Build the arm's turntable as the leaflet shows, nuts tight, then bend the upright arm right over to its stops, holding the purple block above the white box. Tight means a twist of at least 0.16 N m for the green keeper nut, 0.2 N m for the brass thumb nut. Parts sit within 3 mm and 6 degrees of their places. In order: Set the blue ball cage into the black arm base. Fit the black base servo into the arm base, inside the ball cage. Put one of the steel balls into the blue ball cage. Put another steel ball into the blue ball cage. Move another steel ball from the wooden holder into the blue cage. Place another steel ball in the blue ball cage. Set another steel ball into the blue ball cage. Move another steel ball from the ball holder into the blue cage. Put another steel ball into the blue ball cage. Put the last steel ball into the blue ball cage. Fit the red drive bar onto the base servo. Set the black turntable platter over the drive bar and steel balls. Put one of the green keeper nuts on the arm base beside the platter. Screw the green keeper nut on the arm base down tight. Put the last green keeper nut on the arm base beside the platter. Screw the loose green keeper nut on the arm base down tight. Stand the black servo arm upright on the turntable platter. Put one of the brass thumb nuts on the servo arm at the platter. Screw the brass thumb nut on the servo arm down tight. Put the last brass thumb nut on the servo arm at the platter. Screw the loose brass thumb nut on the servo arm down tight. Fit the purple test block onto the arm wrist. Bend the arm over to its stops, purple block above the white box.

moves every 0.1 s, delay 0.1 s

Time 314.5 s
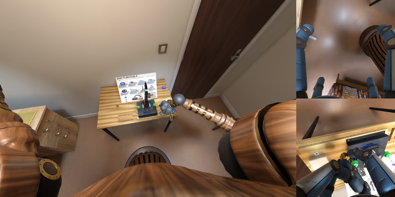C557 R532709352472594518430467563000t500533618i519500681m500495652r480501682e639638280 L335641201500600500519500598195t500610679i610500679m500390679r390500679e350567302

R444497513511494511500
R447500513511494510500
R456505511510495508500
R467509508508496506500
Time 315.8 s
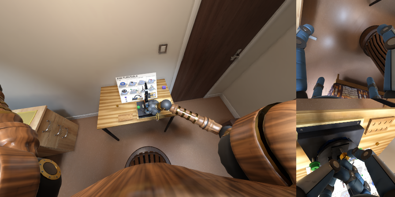C557 R501715361453582532432443546000t500534617i519500681m500495652r480501682e622651283 L336642201500600500519500598195t500610679i610500679m500390679r390500679e351567302

R500502501
R500503501
R500503501
hold
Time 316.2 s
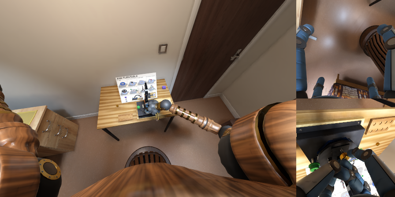C557 R500717361453582532431443546000t500533618i519500681m500495652r480501682e621652283 L336641201500600500519500598195t500610679i610500679m500390679r390500679e350567302

hold
hold
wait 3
R501500499
R501501499
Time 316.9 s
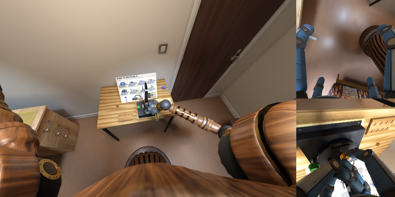C557 R500717361453582532432443546000t500533617i519500681m500495652r480501682e621652283 L336641201500600500519500598195t500610679i610500679m500390679r390500679e350567302

R501501499
R501501499
R501502499
R501503499500499501500
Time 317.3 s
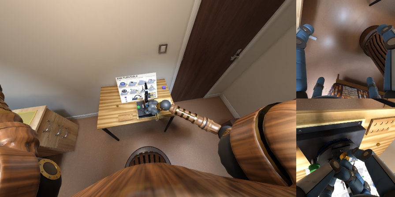C557 R500718361453582532432443546000t500533618i519500681m500495652r480501682e621652283 L336641201500600500519500598195t500610679i610500679m500390679r390500679e350567302

R501504499
R501505499
R501505499
R501504499
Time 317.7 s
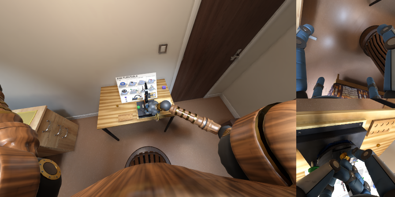C557 R500720361452582531432443545000t500534617i519500681m500495652r480501682e621652283 L336641201500600500519500598195t500610679i610500679m500390679r390500679e350567302

hold
hold
R501500498501508500500
R500500497501517500500
